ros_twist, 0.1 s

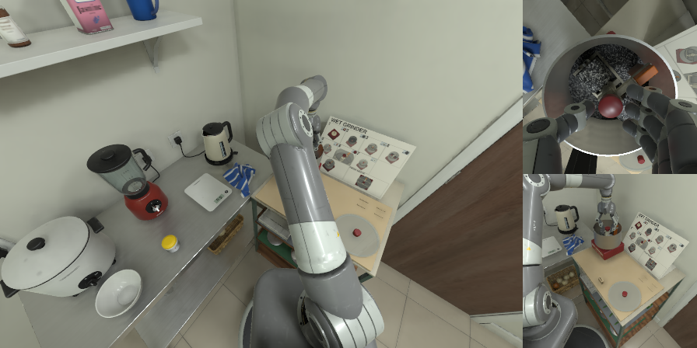R 720 0 1135, 1 -3 -100, 21 -98 3, 45, tips 0 -35 176, 30 32 178, 0 33 179, -30 32 178. Base. Camera 18 161 1745, 64 4 -76, 6 -100 0

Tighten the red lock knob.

twist: {linear: {x: 0.000, y: 0.000, z: 0.000}, angular: {x: -0.01, y: 0.02, z: 2.12}}
gripper: {position: 0.045}
thumb: {thumb_x: 0.000, thumb_y: 0.000, thumb_z: 0.000}
index: {index_x: 0.000, index_y: 0.000, index_z: 0.000}
middle: {middle_x: 0.000, middle_y: 0.000, middle_z: 0.000}
ring: {ring_x: 0.000, ring_y: 0.000, ring_z: 0.000}
cmd_vel: {linear: {x: 0.000, y: 0.000}, angular: {z: 0.00}}
